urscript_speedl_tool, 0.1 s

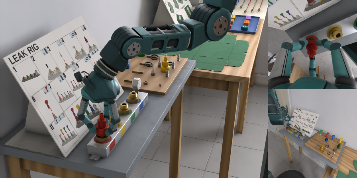R -87 551 915, 0 100 0, 96 0 27, 28, tips 0 -23 152, 18 11 152, -20 12 152. Base. Camera 605, 0 43 90, 100 0 0

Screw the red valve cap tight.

speedl(in_tool([0.000, 0.000, 0.000, 0.00, 0.00, 0.00]), a=5)
rq_move(231)
set_thumb([0.000, 0.000, 0.000])
set_index([0.000, 0.000, 0.000])
set_middle([0.000, 0.000, 0.000])
set_base([0.000, 0.000, 0.00])
